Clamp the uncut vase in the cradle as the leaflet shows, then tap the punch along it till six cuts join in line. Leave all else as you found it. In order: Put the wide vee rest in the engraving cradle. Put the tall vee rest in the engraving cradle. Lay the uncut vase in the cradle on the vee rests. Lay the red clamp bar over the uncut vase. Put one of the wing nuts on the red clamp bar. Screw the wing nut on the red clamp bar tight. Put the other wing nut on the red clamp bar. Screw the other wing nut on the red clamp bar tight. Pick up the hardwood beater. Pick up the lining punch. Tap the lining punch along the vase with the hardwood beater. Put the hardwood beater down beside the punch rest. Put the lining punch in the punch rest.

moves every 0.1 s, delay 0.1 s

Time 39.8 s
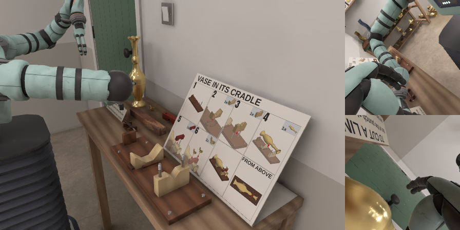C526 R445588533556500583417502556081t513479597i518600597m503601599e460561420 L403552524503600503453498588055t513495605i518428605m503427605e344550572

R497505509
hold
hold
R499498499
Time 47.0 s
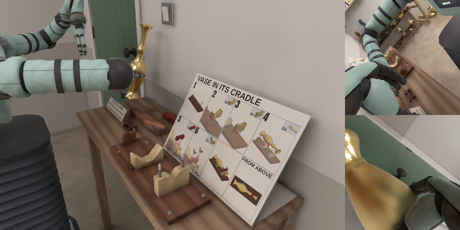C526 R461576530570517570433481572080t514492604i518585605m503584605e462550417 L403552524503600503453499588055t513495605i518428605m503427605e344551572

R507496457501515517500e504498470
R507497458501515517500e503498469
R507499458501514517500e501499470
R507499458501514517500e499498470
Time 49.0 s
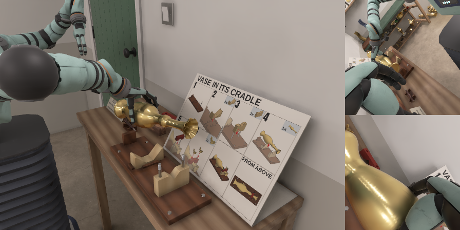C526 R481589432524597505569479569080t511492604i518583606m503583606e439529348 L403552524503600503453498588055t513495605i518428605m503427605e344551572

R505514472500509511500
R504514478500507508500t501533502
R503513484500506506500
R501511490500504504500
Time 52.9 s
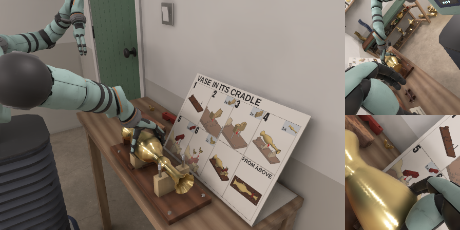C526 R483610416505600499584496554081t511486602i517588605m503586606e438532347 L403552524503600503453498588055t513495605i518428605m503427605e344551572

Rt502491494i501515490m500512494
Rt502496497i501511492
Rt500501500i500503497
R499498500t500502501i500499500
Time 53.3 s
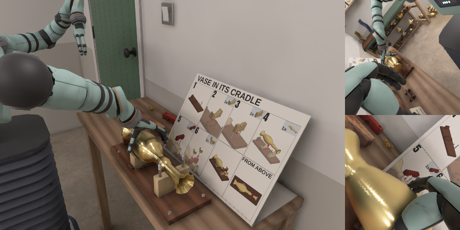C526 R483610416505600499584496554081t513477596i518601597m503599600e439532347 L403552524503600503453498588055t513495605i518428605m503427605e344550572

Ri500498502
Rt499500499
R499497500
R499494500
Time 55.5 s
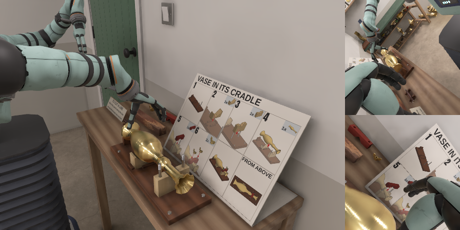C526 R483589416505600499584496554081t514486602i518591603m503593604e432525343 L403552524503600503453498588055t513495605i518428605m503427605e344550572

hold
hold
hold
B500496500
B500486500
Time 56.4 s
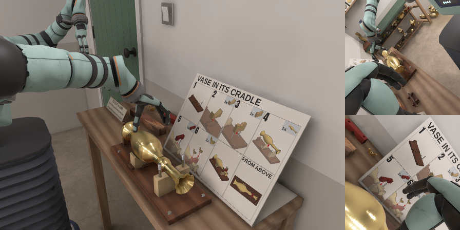C526 R489588408505600499584496554081t513490603i518589604m503589605e438525334 L409552516503600503453499588055t513495605i518428605m503427605e351550562

B502445500
B501452500
B501462500
B501476500
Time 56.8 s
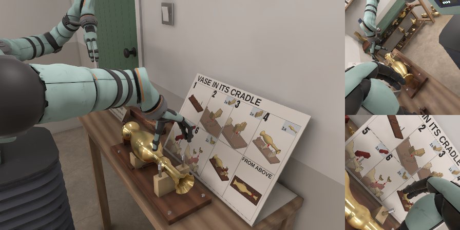C526 R504589387505600500584496554081t513490603i518589604m503589605e452525314 L424552494502600504453498588055t513495605i518428605m503427605e364551543

B500490500
hold
hold
hold
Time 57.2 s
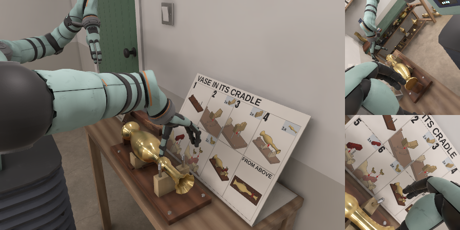C526 R507589382505600499584496554081t513490603i518589604m503589605e456525309 L426552490502600503453498588055t513495605i518428605m503427605e367551538

hold
hold
hold
hold
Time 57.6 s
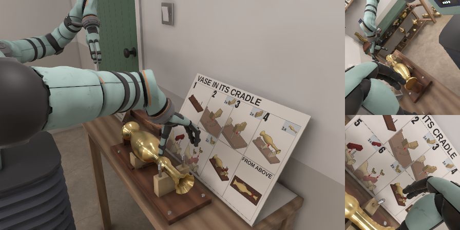C526 R507589382505600499584496554081t513490603i518589604m503589605e455525309 L427552490502600503453498588055t513495605i518428605m503427605e368550538

hold
hold
hold
hold
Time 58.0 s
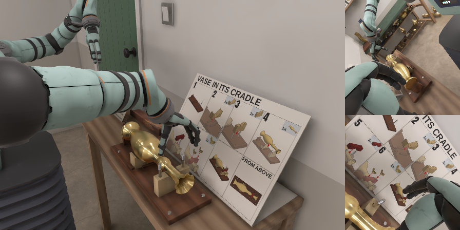C526 R507589382505600499584496554081t513490603i518589604m503589605e455525309 L426552490503600503453498588055t513495605i518428605m503427605e367550538

hold
hold
R499496506t500510502i500490502m500495500
R499493514t500516502i500484502m500489500
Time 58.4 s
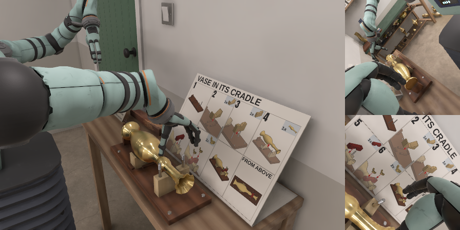C526 R507589382505600499584496554081t513490603i518589604m503589605e455525309 L426552490503600503453498588055t513495605i518428605m503427605e367550538

R499490524500499500500t499516501i500485501m500489500
R499487534t499511500i500489500m500489500
R498487543501499500500t500508500i500491500m500488500
R498489549501499500500t500504500i500491500m500488500
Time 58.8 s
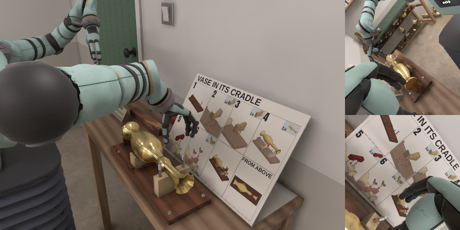C526 R507585393505600499584497555057t513506605i518573606m503578605e463528315 L426552490503600503453498588055t513495605i518428605m503427605e367550538

R498494553500499500500t500505500i500496500m500490500
R498499555501498500500i500497500m500495500
R498503554m500497500e526510549
R498505554501498499500t500499500m500499500
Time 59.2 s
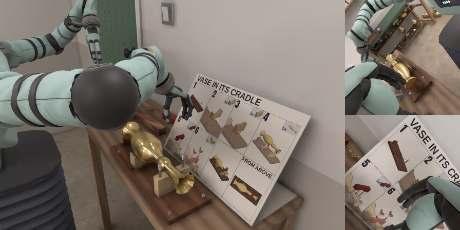C526 R507583416503600500582497557042t513511605i518566606m503566606e478533334 L426552490502600503453498588055t513495605i518428605m503427605e367550538

R497507554501498499500t501507499i500494499m500496499
R497509552501498500500t500502500i500499500m500499500
R496509552t500506499i500496499m500498499
R496508552501498499500t500499500i500503500m500501500
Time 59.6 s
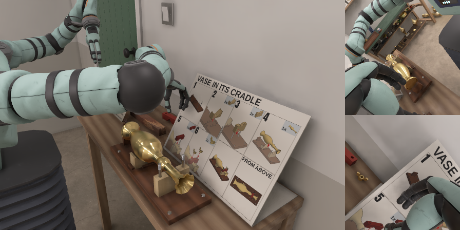C526 R506587440503600500581497559035t513515605i517562605m503563605e486537357 L426552490503600503453498588055t513495605i518428605m503427605e367550538

R497508553502498499500t500499500i500502500
R498510554
R498513553502498500500
R497516551
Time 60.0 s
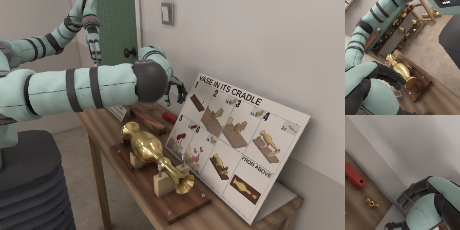C526 R505591465503600501580497560036t513515604i518564605m503564605e485543380 L426552490503600503453498588055t513495605i518428605m503427605e367550538

R497521547502498499500
R498525543
R499525537
R499522532502499499500
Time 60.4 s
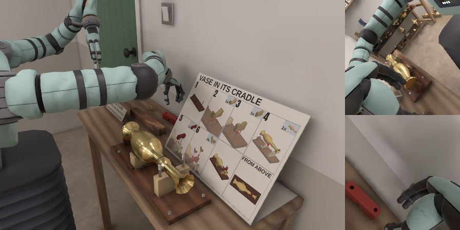C526 R504601487502600502578497562037t513515605i518564605m503564605e478551402 L426552490503600503453498588055t513495605i518428605m503427605e367550538

R500516523
R501510513
R501504505
hold
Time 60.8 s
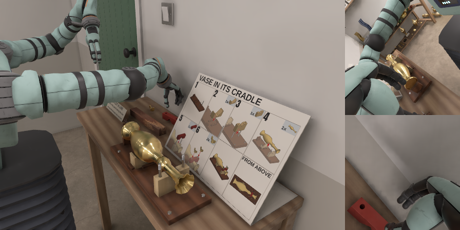C526 R504609498502600503578497563037t513515605i518564605m503564605e470556414 L426552490503600503453498588055t513495605i518428605m503427605e367550538

hold
hold
hold
hold
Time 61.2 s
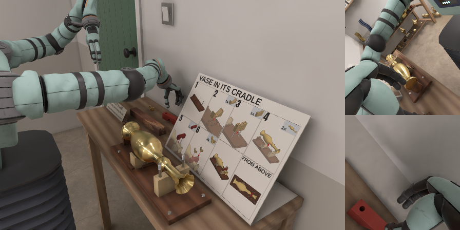C526 R504609499503600503577496563037t513515605i518564605m503564605e469556414 L426552490503600503453499588055t513495605i518428605m503427605e367550538

R500498497
R501498496
hold
hold
R499499498t500501500i500499500
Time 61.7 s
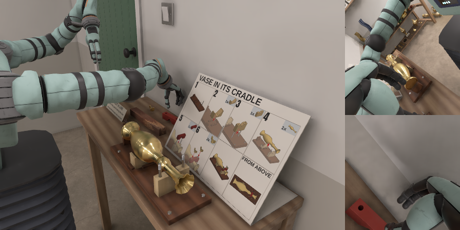C526 R505609498503600503577496563037t513515605i518564605m503564605e470556414 L426552490503600503453499588055t513495605i518428605m503427605e367550538

R499501497m500499500
R498504497500499500500
R497508497
R497511497
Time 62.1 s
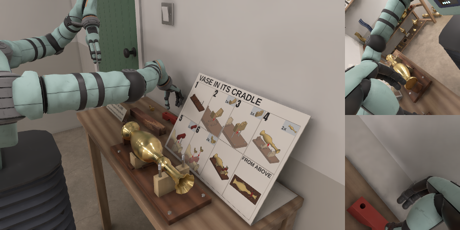C526 R504611498503600503577496564035t513515605i518563605m503563605e470557413 L426552490503600503453499588055t513495605i518428605m503427605e367550538

R497514497
R498516498e495507505
R499517497
R500517497500499500500
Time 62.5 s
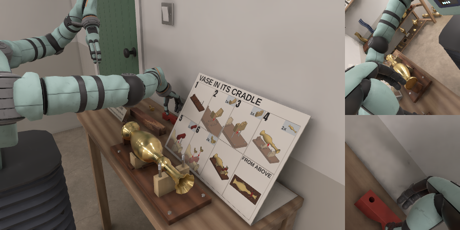C526 R504618498503600503577496564035t513515605i518563605m503563605e469560414 L426552490503600503453499588055t513495605i518428605m503427605e367550538

R499513498
R499507499500500500500
R500503498
hold
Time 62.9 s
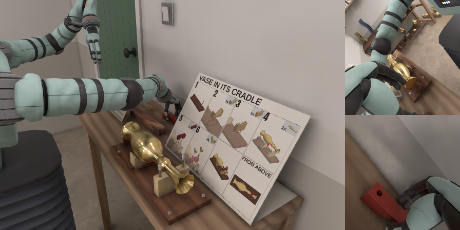C526 R504624498503600503577496564035t513515605i518563605m503563605e467563415 L426552490503600503453499588055t513495605i518428605m503427605e367550538

R499498498
hold
Rt500503500i500497500m500498500
Rt500505500i500495500m500496500
Ri500495500m500496500
Rt500505500i500495500m500495500
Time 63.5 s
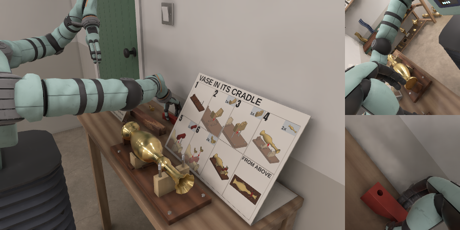C526 R504624498503600503577496564031t513517605i517561605m503561605e467564415 L426552490503600503453499588055t513495605i518428605m503427605e367550538

Rt500504500i500496500m500496500
Rt500502500i500498500m500499500
Rt501512497i500492498m500497499
Rt502522492i500486495m500494497
